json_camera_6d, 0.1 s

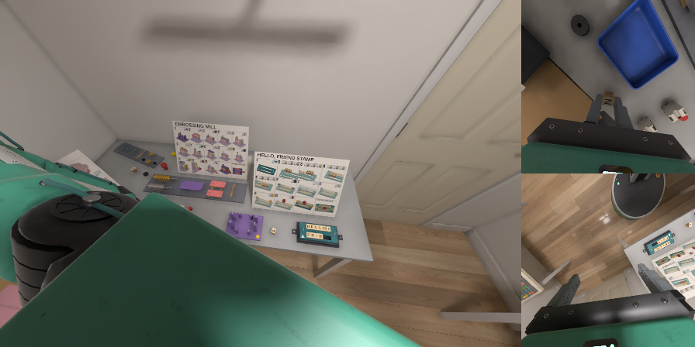R 530 175 282, 0 62 78, -88 -38 30, 110. L -529 219 823, 0 62 79, 85 -42 33, 23. Base. Head 29 52. Camera 824, 0 -62 -79
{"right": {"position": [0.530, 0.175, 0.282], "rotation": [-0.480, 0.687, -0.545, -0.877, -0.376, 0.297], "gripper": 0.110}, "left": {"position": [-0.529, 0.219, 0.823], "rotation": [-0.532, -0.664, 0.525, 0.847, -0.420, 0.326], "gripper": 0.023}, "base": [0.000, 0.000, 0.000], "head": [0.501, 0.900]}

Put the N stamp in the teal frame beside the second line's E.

{"right": {"position": [0.530, 0.175, 0.282], "rotation": [-0.480, 0.688, -0.545, -0.877, -0.378, 0.296], "gripper": 0.110}, "left": {"position": [-0.525, 0.200, 0.797], "rotation": [-0.539, -0.664, 0.518, 0.843, -0.428, 0.327], "gripper": 0.000}, "base": [0.000, 0.000, 0.000], "head": [0.500, 0.900]}
